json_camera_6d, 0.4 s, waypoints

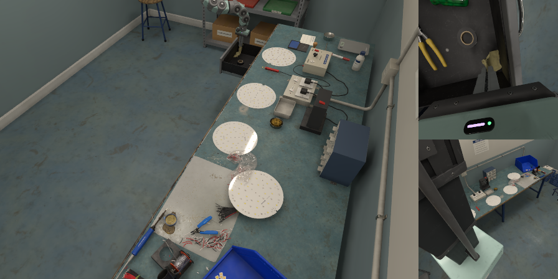R 276 -832 2455, -3 64 77, -90 -36 25, 3. Base. Camera 1939, 0 -65 -76
{"arm": {"position": [0.276, -0.832, 2.455], "rotation": [-0.434, 0.685, -0.585, -0.900, -0.355, 0.252], "gripper": 0.003}, "base": [0.000, 0.000, 0.000]}

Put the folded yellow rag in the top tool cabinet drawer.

{"arm": {"position": [0.339, -0.769, 2.482], "rotation": [-0.429, 0.685, -0.589, -0.897, -0.399, 0.190], "gripper": 0.001}, "base": [0.000, 0.000, 0.000]}
